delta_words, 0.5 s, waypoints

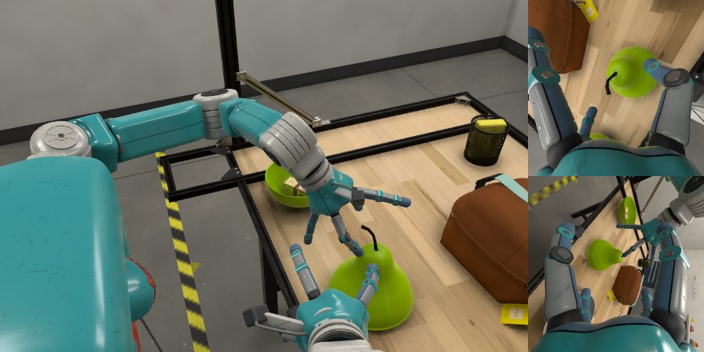R 55 506 369, 0 53 85, 88 -40 25, 126, tips 0 -73 123, 72 0 123, 0 72 123, -72 0 123. L 137 588 575, 56 83 -8, -15 1 -99, 95, tips 0 55 123, 96 0 108, 0 -54 124, -96 0 108. Camera 780, -3 63 78, 100 5 0

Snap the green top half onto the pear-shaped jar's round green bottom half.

R tipaway 0 L right 8 down 10 near 3 ccw 3 open 1t500500500i501500500m500500500r499500500
